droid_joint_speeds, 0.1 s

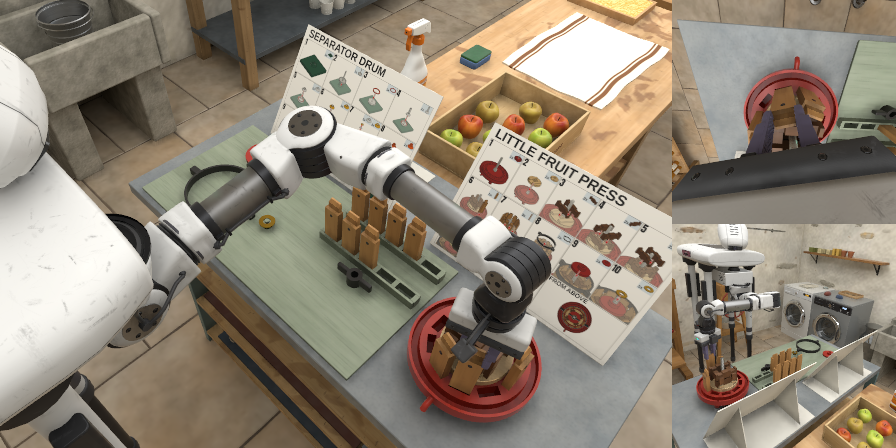R joints -2 105 88 96 75 91 69, 591 -384 183, -1 0 -100, -28 96 0, 29. Torso joints 682. Base. Camera 157 -489 931, 48 45 -75, 70 -71 2

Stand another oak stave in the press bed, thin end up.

[0.00, -0.03, 0.03, 0.01, 0.03, -0.03, 0.00, 1.00, 0.000, 0.000, 0.000, 0.00]
